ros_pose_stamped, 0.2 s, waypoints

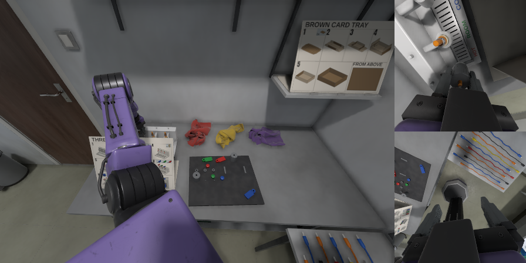R 391 -161 493, 0 0 -100, 0 -100 0, 94. L 177 765 140, 0 0 -100, -96 -28 0, 40. Base. Head 53 45. Camera 98 66 782, 42 56 -71, 80 -60 0
right_pose: {position: {x: 0.3913, y: -0.1605, z: 0.4928}, orientation: {x: -1.000, y: -0.001, z: -0.001, w: 0.000}}
right_gripper: {position: 0.0940}
left_pose: {position: {x: 0.1765, y: 0.7650, z: 0.1401}, orientation: {x: -0.801, y: 0.598, z: -0.001, w: 0.001}}
left_gripper: {position: 0.0399}
base: {forward: 0.0000, left: 0.0000, turn_left: 0.000}
head: {pan: 0.928, tilt: 0.791}

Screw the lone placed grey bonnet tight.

right_pose: {position: {x: 0.3920, y: -0.1613, z: 0.4925}, orientation: {x: -1.000, y: -0.001, z: -0.001, w: 0.001}}
left_pose: {position: {x: 0.1776, y: 0.7632, z: 0.1398}, orientation: {x: -0.800, y: 0.600, z: -0.001, w: 0.001}}
left_gripper: {position: 0.0539}
base: {forward: 0.0001, left: -0.0001, turn_left: 0.000}
